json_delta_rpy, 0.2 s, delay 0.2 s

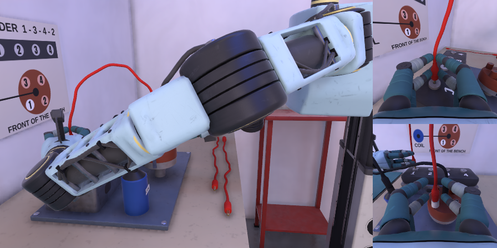R 427 126 167, 97 20 -15, 20 -98 1, 23, tips 19 -20 131, 19 20 131, -19 20 131, -19 -20 131. L 614 274 177, 55 -84 0, -84 -55 0, 3, tips 18 9 132, 19 -10 131, -19 -12 130, -19 13 130. Base. Camera 201 746 366, 26 -93 -28, -96 -26 -2

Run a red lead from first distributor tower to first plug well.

{"left": {"grip": 0.00}}
